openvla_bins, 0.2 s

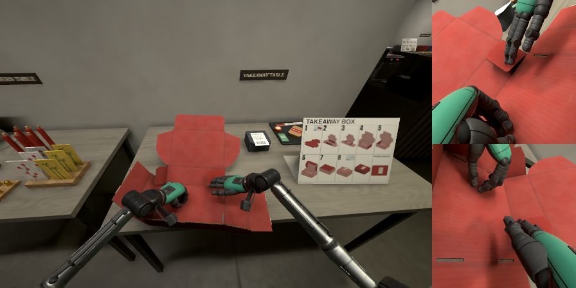R 60 225 620, -1 77 64, -81 -38 44, 29, tips 55 104 74, 27 143 97, 5 152 102, -18 145 97, -39 120 88. L -137 235 611, 7 69 72, -50 65 -57, 5, tips 15 -37 124, 21 -57 125, 4 -57 125, -13 -58 122, -27 -59 109. Base. Head -5 35. Camera 1367, 1 -78 -63

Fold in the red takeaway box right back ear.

133 126 126 129 125 123 77 128 128 128 128 128 128 127 127 129 128 128 128 128 128 128 128 128 128 128 128 128 28 128 128 128 128 128 128 128 128 128 128 128 128 128 128 128 128 128 128 128 128
